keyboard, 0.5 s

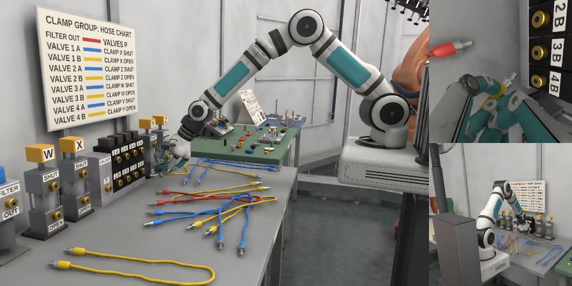R -180 340 1065, -54 84 2, -21 -16 96, 14, tips 0 -13 143, -20 7 93, 12 16 147, -6 10 148, 12 4 124. Base. Camera 393, 0 22 98, 100 -1 0

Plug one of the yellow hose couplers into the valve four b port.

> a5 r4 w3 e16 x14
